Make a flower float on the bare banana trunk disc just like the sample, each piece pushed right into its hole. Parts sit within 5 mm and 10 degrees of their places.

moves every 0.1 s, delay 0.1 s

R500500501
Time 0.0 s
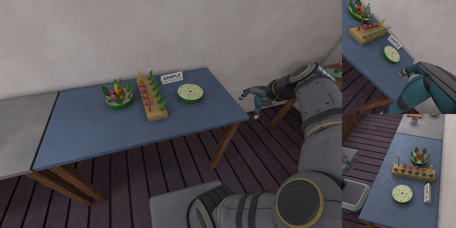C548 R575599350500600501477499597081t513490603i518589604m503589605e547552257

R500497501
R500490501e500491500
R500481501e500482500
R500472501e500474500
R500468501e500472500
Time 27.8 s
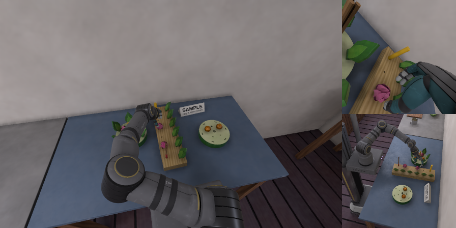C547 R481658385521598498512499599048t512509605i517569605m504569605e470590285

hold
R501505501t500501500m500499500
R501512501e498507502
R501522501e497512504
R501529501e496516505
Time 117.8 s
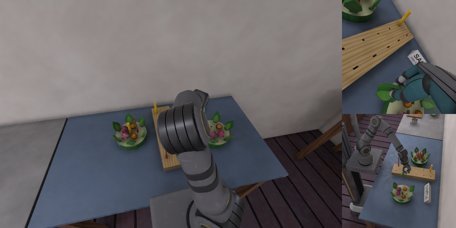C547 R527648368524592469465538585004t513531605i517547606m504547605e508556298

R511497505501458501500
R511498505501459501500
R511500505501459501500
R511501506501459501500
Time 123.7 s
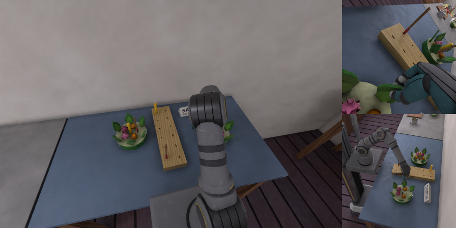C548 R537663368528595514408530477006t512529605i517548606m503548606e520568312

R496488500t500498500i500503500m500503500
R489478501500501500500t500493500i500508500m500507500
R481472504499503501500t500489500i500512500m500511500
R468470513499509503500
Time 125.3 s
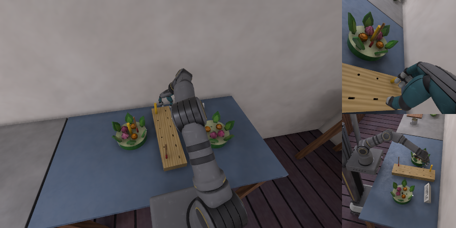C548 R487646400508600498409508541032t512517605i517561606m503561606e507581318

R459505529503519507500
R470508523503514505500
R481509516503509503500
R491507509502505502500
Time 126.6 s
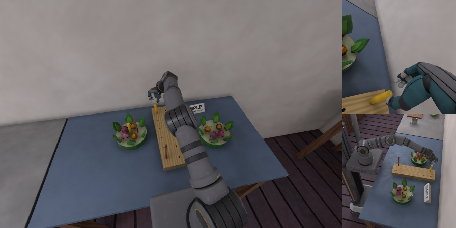C548 R473652411499600501420499560032t512517605i517561606m503561606e504590322

R502529500
R500523500
R500514500
hold
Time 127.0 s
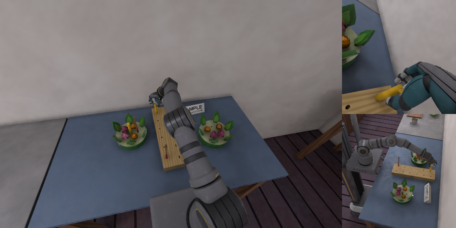C548 R473661411500600501420499560032t512517605i517561606m503561606e503594323

hold
hold
hold
Rt501506500i500494500m500494500
hold
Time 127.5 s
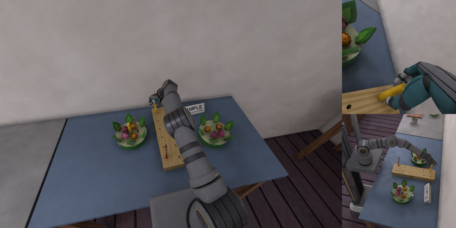C548 R473662411500600501420499561030t512518605i517560606m503560606e503594323

Rt500506500i500493500m500494500
Rt500505500i500493500m500494500
Rt500504500i500493500m500494500
Rt500505500i500493500m500494500
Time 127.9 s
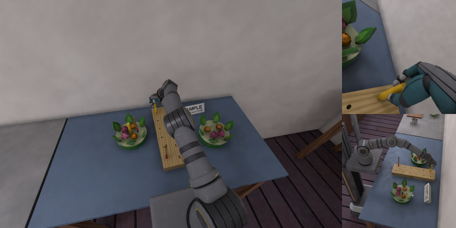C548 R473662411500600501420499561014t513525605i517552606m503552606e503594323

Rt500505500i500493500m500494500
Rt500500499i500498499m500494499
R501496499t500504499i500495498m500498499
R501490499t501510497i500494497
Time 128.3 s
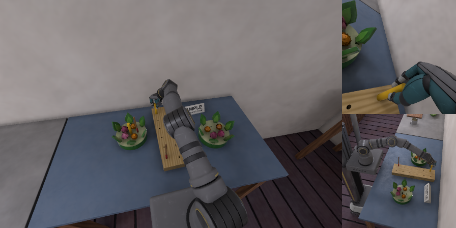C548 R473662411500600501420499561011t513524605i518548606m503547606e503594323

R505480498t501515496i500492497m500498498
R510471496500498500500
R523468491500496500500i499492497
R540472483500493500500m500496498
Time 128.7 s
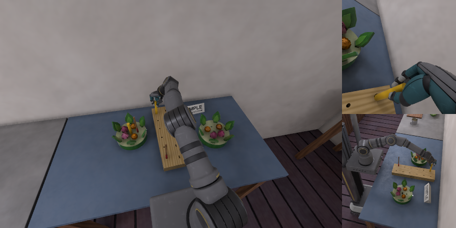C548 R476654410500600501419499559009t513527605i518548606m503548605e504589321

R554479476500491500500i499491497
R563484473500489500500t502514496
R566486471500489500500
R567488471500488500500e525476490
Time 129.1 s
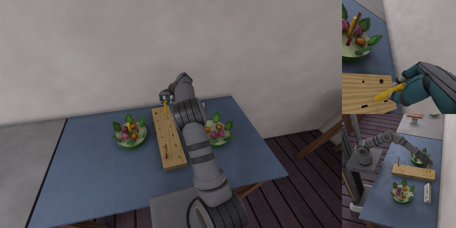C548 R494648402499600502413499550008t513527605i519548606m503548605e512577317

R568489470499488500500i499490496e524481491
R568490469499488500500e524485493
R569492470499488500500
R569493471499488500500
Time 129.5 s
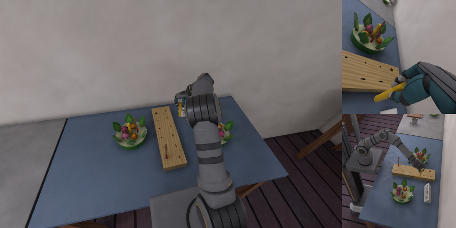C548 R516645392499600502408498538008t513527605i519547606m503548605e520571314

R569495472500488500500
R570497471500488500500
R571500471500489500500
R570503471499489500500
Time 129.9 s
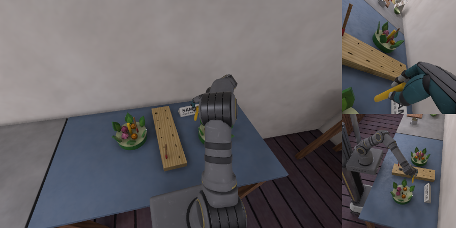C548 R538643382499600502403498525008t513527605i519547606m503548605e529570314

R565509473499489500500e526512508
R557518476499490500500
R543524481500492500500
R527525489
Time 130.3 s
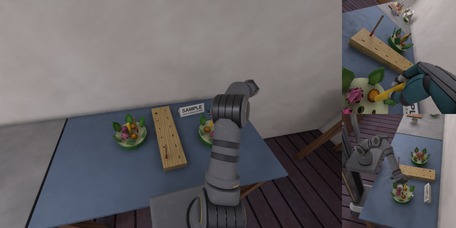C548 R558648374498600501401498514008t513527605i519547605m503548605e538574317

R513519495
R504511499
R501504500500500499500
hold
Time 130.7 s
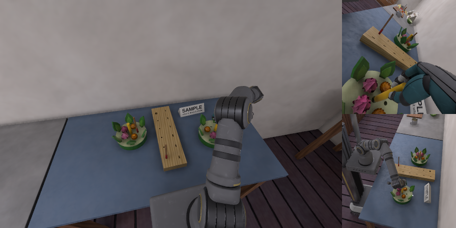C548 R561653372498600502401498512008t513527605i519547605m503548605e540577318

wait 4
R499499500
hold
hold
hold
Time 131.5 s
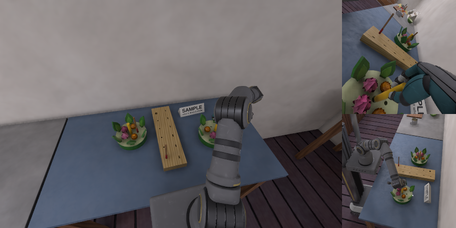C548 R561653372499600501401499512008t513527605i519547605m503548605e540576318

R500500500
R500501500
R500502501499500501500
R499503501
R499505501
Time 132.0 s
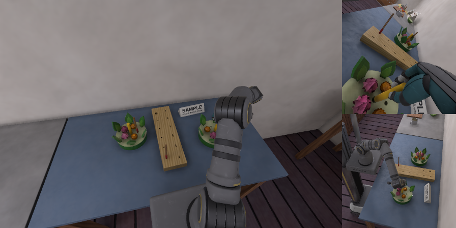C548 R561654373498600501401498512008t513527605i519547605m503548605e540577318

R499506500
R500507500
R500506501
R500506501
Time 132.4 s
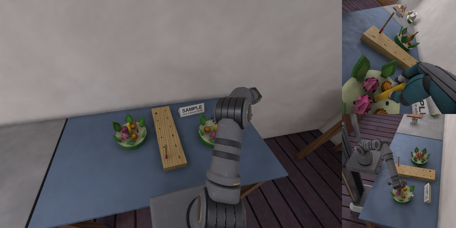C548 R561656373498600501401498512008t513527605i519547605m503548605e540578319

R500506501
R500506501
R500506500
R500506500
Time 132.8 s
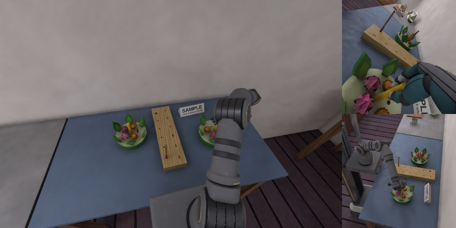C548 R561658373498600501401498512008t513527605i519547605m503548605e541579319

R500507500
R500507500
R500507500
R499506500
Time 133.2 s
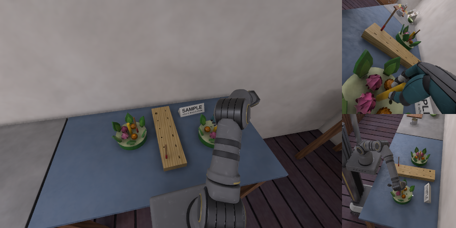C548 R561660373498600501401498512008t513527605i519547605m503548605e541580320

R499506500
R500505500
R500504500t502512496i498492497
Rt502510497i498493498m501497499
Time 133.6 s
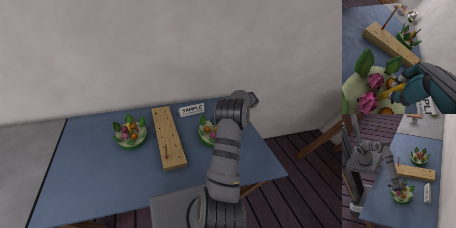C548 R561662373498600501401498512008t513527605i519547605m503548605e541581320

hold
Rt502511497
Rt502512496i499492497m501496498
Rt502514495i499491496
Rt501507498i500495498m500498499
R500500500t500500501i501500500m499500500
R500499500t500499500i500501500m500501500
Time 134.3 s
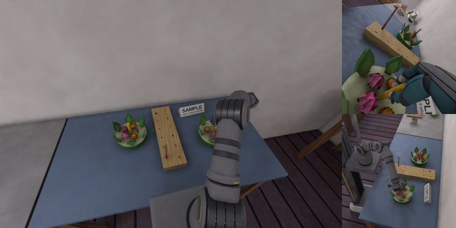C548 R561662373498600501401498512010t513526605i518548606m503549605e541581320

R500498500t500499500i500502500m500502500
R500495501t500498499i499503500m500503500
R500490501t500497500i500503500m500503500
R500481500t500493500i500510500m500508500
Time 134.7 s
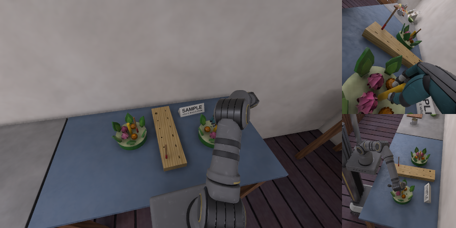C548 R561661373498600501401498512015t513524605i518551606m503552605e541580320

R499470499t500492500i500511500m500509500
R490464494500496500500t500495500
R474465485500490499500i500504500e479474484
R458470476500485500500
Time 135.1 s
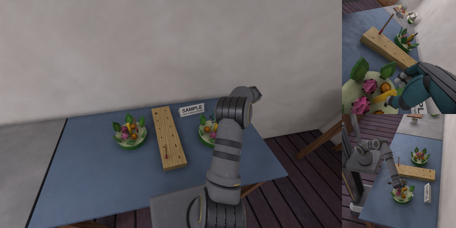C548 R558651371498600501400498509031t513518605i518561606m503560605e538574316

R446477469500481500500
R441482465499479500500
R439485464499478500500
R439486464499478500500
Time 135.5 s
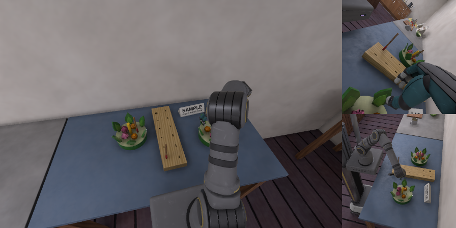C548 R540644361499600501401499487032t513517605i518562606m503561605e529563307

R440486462499478500500
R441487462500477500500
R440489462499477500500
R440491464499477500500
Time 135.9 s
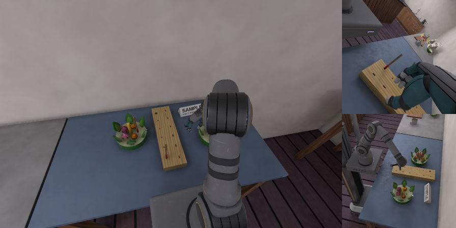C548 R520639349499600501407499462032t513517605i518562606m503561605e524556296

R439493465499477500500
R441496466500478500500
R444498467500480500500
R454501473500483500500
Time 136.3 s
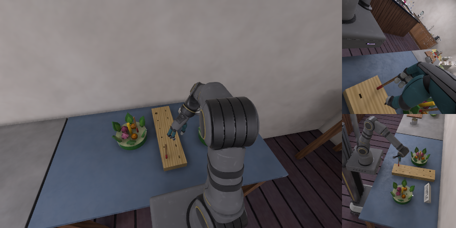C548 R500638338500600500420500440032t513517605i518562606m503561605e521553288

R468505481500488500500
R482506490
R492505496499497501500
hold
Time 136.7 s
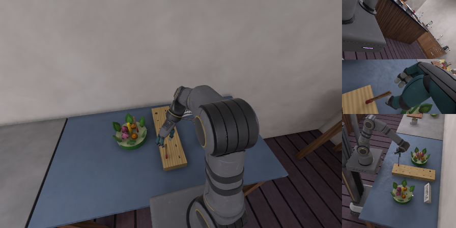C548 R492639333500600500426500432032t513517605i518562606m503561605e519552287

hold
R501500501500500500500
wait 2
Rt500497500i500504500m500502500
R500500500t500489501i501513501m501509501
Rt500479500i502520500m501519501
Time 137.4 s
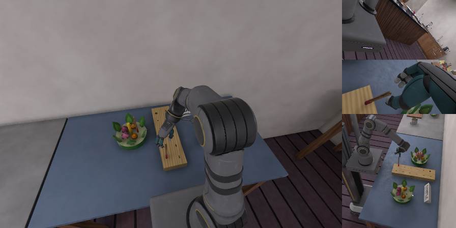C548 R491640333499600500427499432034t513516605i518564606m503562605e519552287

Rt500476498i502520499m502524500
Rt500482497i501513498m502520498
Rt500490498i501508498m501512499
Rm500505499
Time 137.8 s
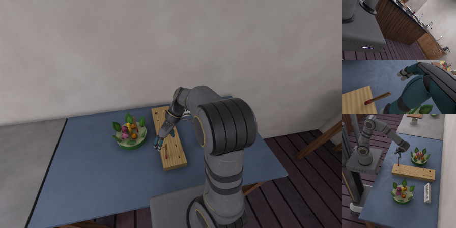C548 R491640333499600500427499432081t513492604i520586605m505587606e519552287

Ri500503499
hold
hold
R501505502t500503501i500494501m500497500e495502503
R502513504t500508501i500489501m500491500
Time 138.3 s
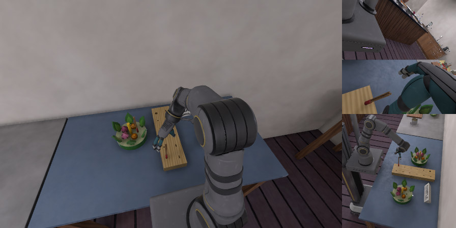C548 R491640333499600500427499432081t513490603i520588605m505589605e519553287

R502525504t500511501i500486501m500488500
R502534503t500512500i500488500m500488500
R501534502t500511500i500488500m500488500
R500528501t500512500i500489500m500488500
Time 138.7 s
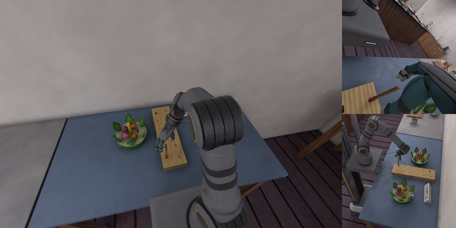C548 R492649334499600499427499432057t513504604i520571605m505575605e516555293

R500517501t500513500i500488500m500488500
Rt500512500i500495500m500488500
R501502500t500509500i500495500m500495500
Rt500503500i500497500m500495500
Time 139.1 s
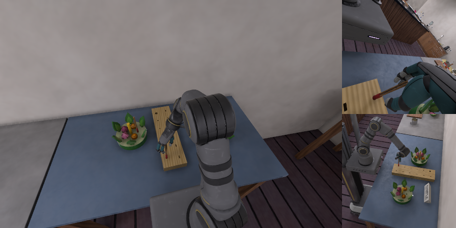C548 R492654334499600500427499432032t513517605i520562605m505561605e515557295

Rt500503500
Rt500503499i500498499
Rt500504500i500495500m500496500
Rt500504500m500495500
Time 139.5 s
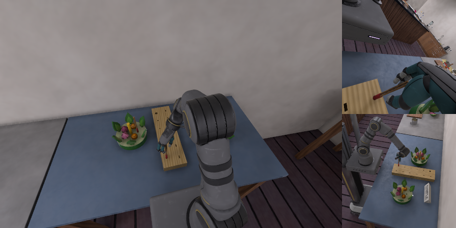C548 R492654334499600500427499432025t513521604i520558605m505558605e515557295

Rt500503500i500496500m500495500
Rt500504500i500495500m500495500
Rt500504500i500495500m500495500
Rt500504500i500495500m500495500
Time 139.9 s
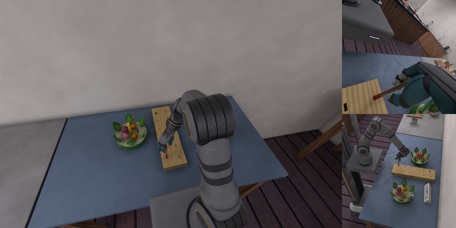C548 R492654334499600500427499432015t513525604i520552605m505552605e515557295

Rt500504500i500495500m500495500
Rt500504500i500495500m500495500
Rt500504500i500495500m500495500
Rt500504500i500494500m500495500
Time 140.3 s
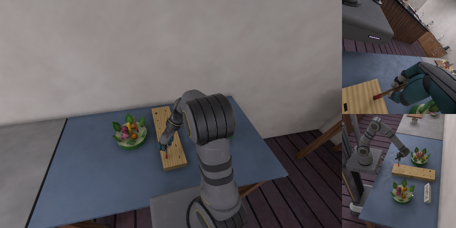C548 R492654334499600500427499432005t513529604i520546606m505546605e515557295

Rt500505500m500496500
Rt500503499i499498499m500499499
Rt500506498i499498498m500498498
Ri499498498
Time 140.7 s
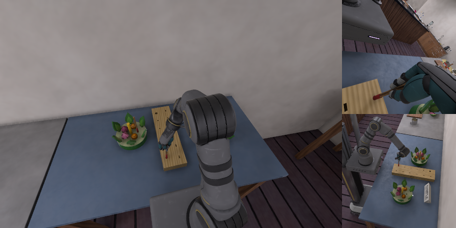C548 R492654334499600500427499432001t512530605i520543606m505544605e515557295

R501496500i500500499
R501490500t501504498i500501499m500499499
R502480501i500502499
R503469503500501500500
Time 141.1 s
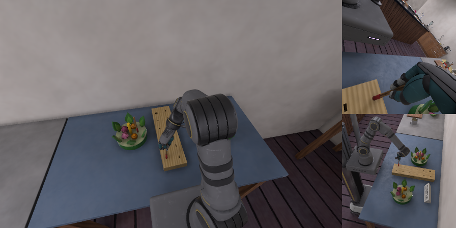C548 R492651334499600500427499432002t512530604i520543606m505544605e515556293

R509463511500503500500i500500499
R519461523500507501500
R529467537499511501500
R537475548499514501500i499497499
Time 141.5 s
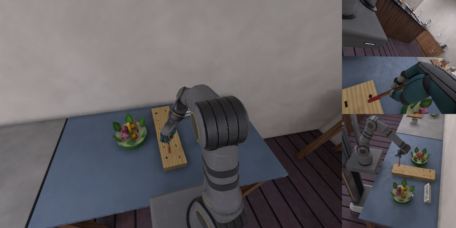C548 R497639340499600500423499437002t513531604i520545605m505545605e519554291

R541487554499515501500t501504499m500498499
R543497556499516501500i499497499e502522538
R545503555500516501500
R548503552500517500500
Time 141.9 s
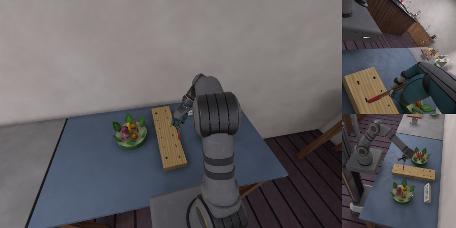C548 R510636358497600498413497451001t513531604i520544605m505545605e520560303

R551503548500519501500
R554503546500520501500
R557503542500521501500
R559502538500522501500
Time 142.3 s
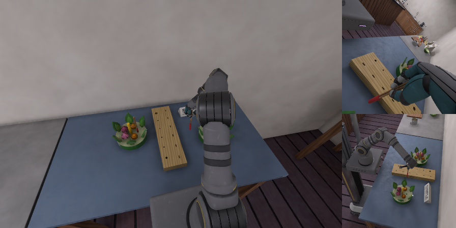C547 R530635379496600498404496471001t513531604i520544605m505545605e529567320

R561501530501523501500
R563503521501524501500
R562508514501524501500e530517509
R558514510500522501500e528519508
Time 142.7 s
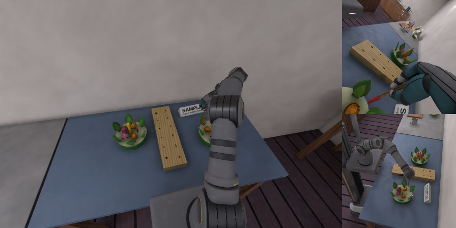C547 R550636387495600500400495497001t514531604i520544605m505545605e540575325

R544519508500517501500
R526520505
R511517503
hold
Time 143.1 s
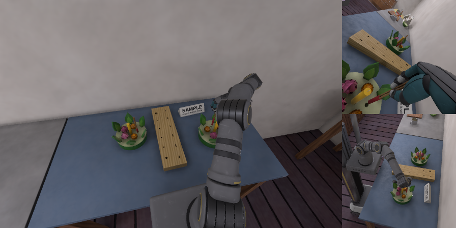C548 R559644383494600500401494512001t514531604i520544605m505545605e543582321

hold
R500501500501500500500t499504499
hold
hold
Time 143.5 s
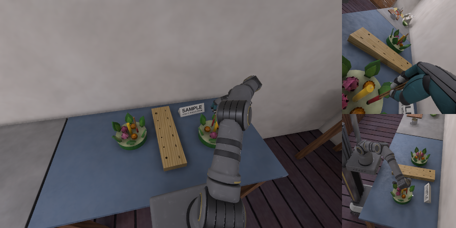C548 R559645383494600501401494512001t513531604i520544605m505545605e543582321

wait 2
R499500500
R499502500
R499504501
R499506501501500500500
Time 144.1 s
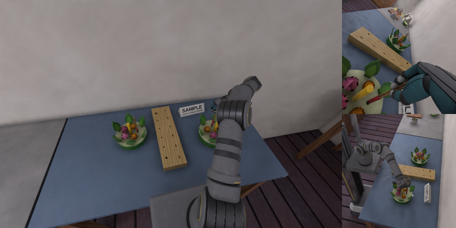C548 R559646383494600501401494512001t513531604i520544605m505545605e543582321

R499506501
R500506501
R500506500
R500507500
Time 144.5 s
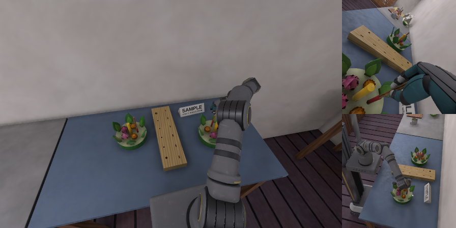C548 R559648383494600502401493512001t513531604i520544605m505545605e543583321

R500506500
R500506501
R501506500
R501507500
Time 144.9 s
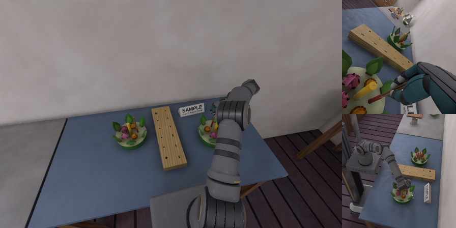C548 R559650383494600502401493512001t513531604i520544605m505545605e543584321

R500507500
R499507500
R499507500
R500507500
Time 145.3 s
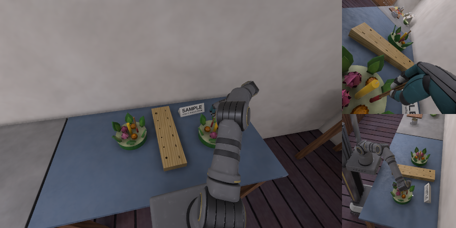C548 R559653383494600502401493512001t513531604i520544605m505545605e543585322

hold
R501503500
hold
hold
hold
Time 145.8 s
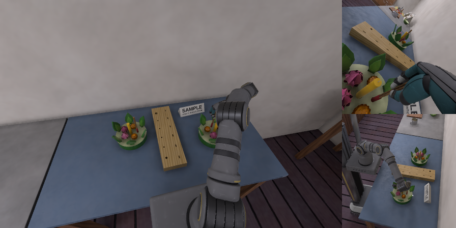C548 R559654383494600502401493512001t513531604i520544605m505545605e544585322

R500502501t500503499i500498499
R500503501t500501500i500499500m500499500
R500504501t500499500i500501500m500501500
R500504500t500499500i500502500m500502500
Rt500498500i500502500m500503500
